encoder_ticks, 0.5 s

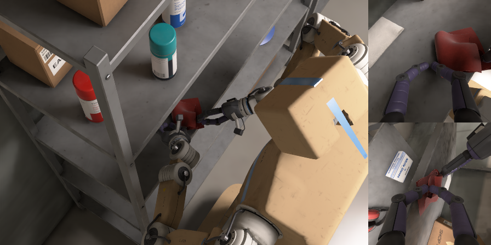R joints 42 41 -115 110 40 -30 46, 362 -99 978, 67 56 -49, 38 31 87, 0, tips 0 -10 144, 0 6 143. L joints 37 14 -75 90 -11 -48 130, 440 -27 974, 57 -45 -68, -75 -63 -21, 3, tips 0 10 146, 0 -9 147. Torso joints 689. Camera 8 523 2578, 23 -34 -91, -83 -56 0
2529,2518,745,3303,2498,1705,2569,0,0,-10,144,0,6,143,2474,2212,1190,3069,1926,1498,3532,3,0,10,146,0,-9,147,689

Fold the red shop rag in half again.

2461,2547,727,3286,2604,1821,2498,5,0,-13,145,0,11,146,2474,2212,1190,3068,1926,1499,3532,4,0,11,146,0,-10,147,689
